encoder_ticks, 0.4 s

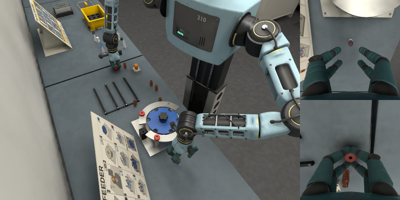R joints 21 99 -93 104 -107 19 -48, 165 -509 865, 1 0 -100, -41 -91 0, 0, tips 19 -5 131, 19 7 130, -19 7 131, -19 -4 130. L joints 64 56 -93 113 66 -73 43, 390 207 964, 0 0 -100, -95 31 0, 40, tips 19 28 131, 19 -29 131, -19 -28 131, -19 28 131. Torso joints 876. Base. Camera 742 396 1753, -46 -47 -76, -70 71 -2
2289,3169,995,3234,827,2264,1501,0,19,-5,131,19,7,130,-19,7,131,-19,-4,130,2772,2687,985,3336,2795,1218,2539,40,19,28,131,19,-29,131,-19,-28,131,-19,28,131,876,0,0,2048

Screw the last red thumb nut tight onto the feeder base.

2290,3190,1001,3254,838,2271,1490,0,19,4,127,19,-4,125,-19,-7,124,-19,7,125,2772,2687,985,3336,2795,1218,2539,40,19,28,131,19,-29,131,-19,-28,131,-19,28,131,876,0,0,2048
